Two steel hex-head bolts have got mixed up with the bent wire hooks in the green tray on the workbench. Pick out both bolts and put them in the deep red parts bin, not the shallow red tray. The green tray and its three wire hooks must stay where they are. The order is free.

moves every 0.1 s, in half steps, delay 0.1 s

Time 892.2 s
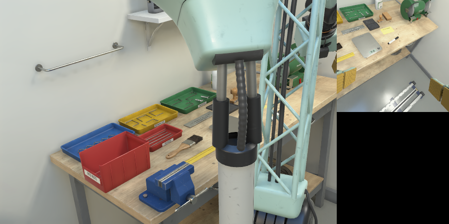C525 R615626578509582557599488502176e563490444

hold
B500498502
B500493506
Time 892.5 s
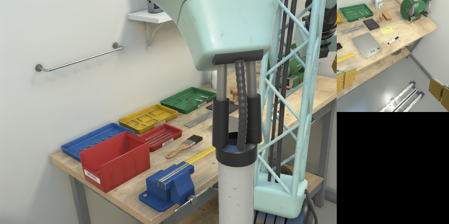C525 R615626578508582557599488502176e563490444

B500485512
B500476519
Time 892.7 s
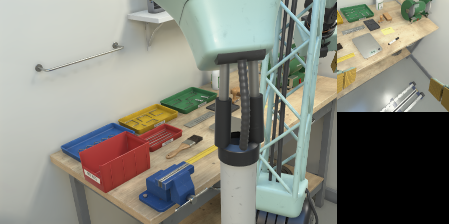C525 R614626580508582557599488503176e563490444

B499468526
B498461531
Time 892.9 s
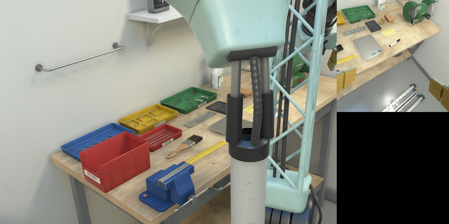C525 R612626587506582557599488507176e567490450

B497455536
B496449541
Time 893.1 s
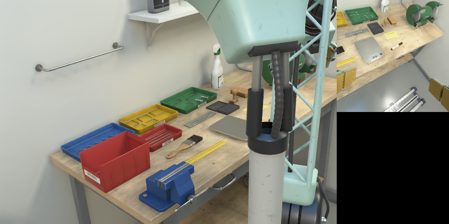C525 R611626593504582557599488511176e570490453

B494443546
B491438550
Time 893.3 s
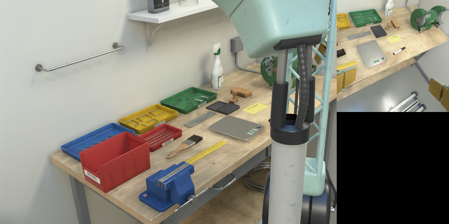C525 R607626607500582557598488518176e578490466

B488434553
B485430556
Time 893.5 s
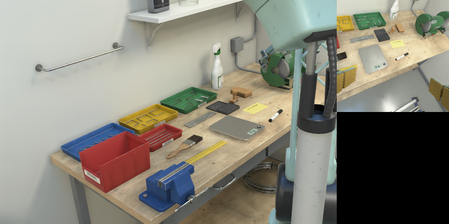C525 R605626615497582557596487523176e582490470

B482428557
B478429558
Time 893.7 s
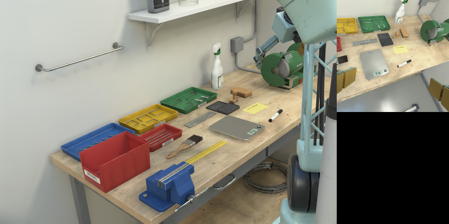C525 R601626627492582556594487531176e589490481

B475430558
B473431558
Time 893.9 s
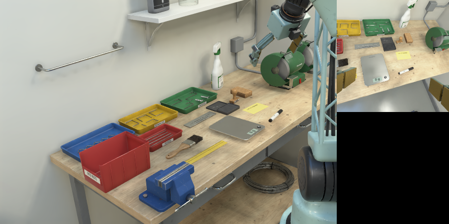C525 R596626640486582555590487541176e602490497

B471433557
B469438555
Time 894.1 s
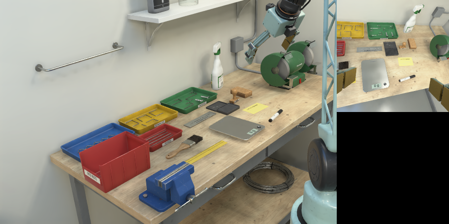C525 R592626650482582554587487548176e610490507

B468443552
B469448548
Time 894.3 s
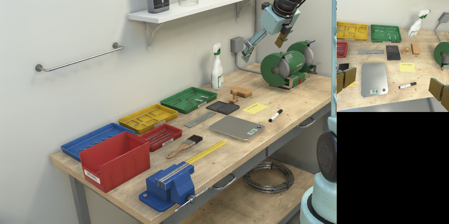C525 R589626657478582552583487555176e617490516

B470453544
B471459540
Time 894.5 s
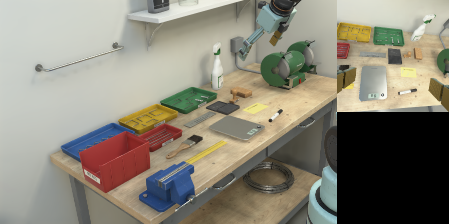C525 R586626663474582551579488560176e623490524

B474466535
B478472530
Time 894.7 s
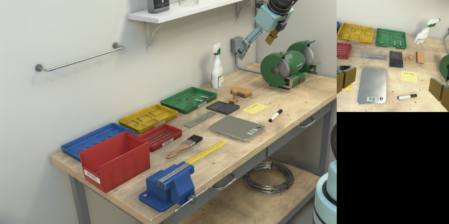C525 R584626667472582549576488564176e628490530

B482478524
B486484518
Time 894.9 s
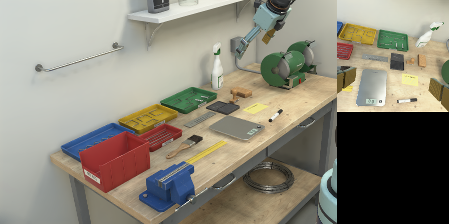C525 R582626669470582548573488567176e632490534

B491490511
hold
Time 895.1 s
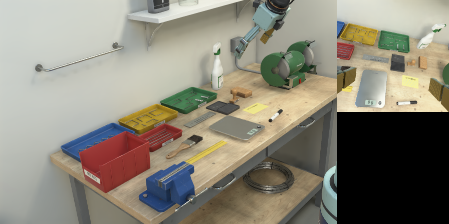C525 R581626670468582547572488569176e633490536

hold
hold
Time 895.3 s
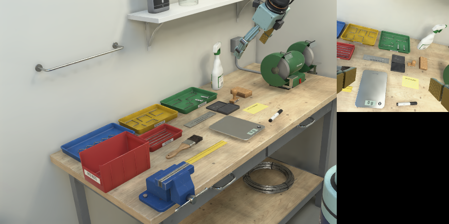C525 R581626670468582547572488569176e634490536

hold
hold
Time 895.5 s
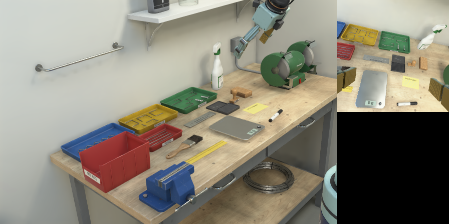C525 R581626670468582547572488569176e633490536

hold
R496512514498500501488
R492524531497500500466
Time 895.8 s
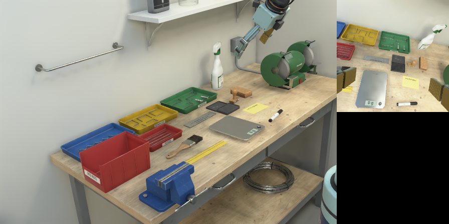C525 R581626670468582547572488569176e633490537

R484540550494500500500
R482546559496500501460
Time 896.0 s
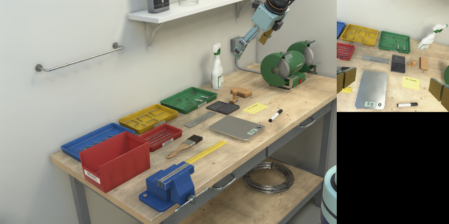C525 R580629674468583546572489569170e631492544

R481554571496498501460
R478560579495498504460
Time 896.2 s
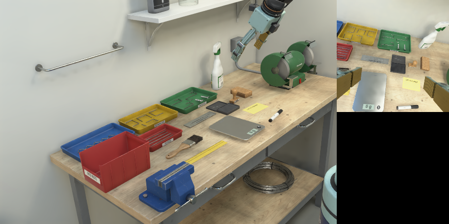C525 R578634680468584544572491569142e629494554

R474564582495500504460
R476564583498500504460
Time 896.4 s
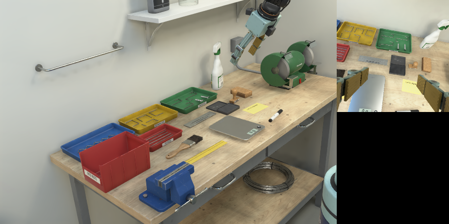C525 R576641688467585541571494570113e626499565

R474562584500500503460
R474562584501500504460
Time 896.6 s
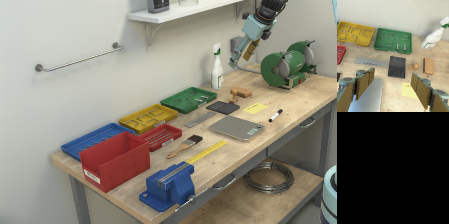C525 R573648697466586539571495570084e624504576

R471560584501500504460
R474560584502500506468
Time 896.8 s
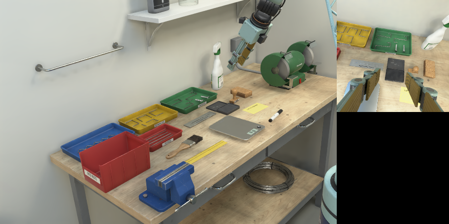C525 R571654706466586538571497571055e622509586

R473558586502500506500
R473560586505498506500
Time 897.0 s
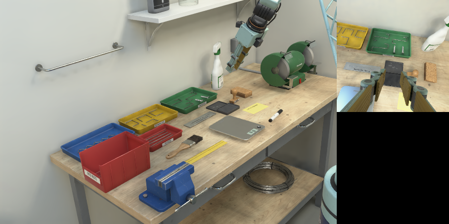C525 R568661714464586537571498571030e620515596

R473558586505498506500
R474558587505500506500
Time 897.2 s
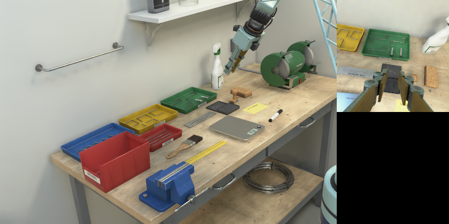C525 R565667723463585537570499572030e618522605

R476552583506500508500
R475548576508500506500
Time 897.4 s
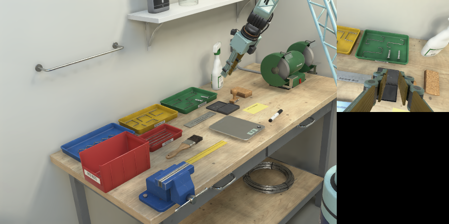C525 R563673732462585537570500572030e616529613

R480538564508500506500
R483530554
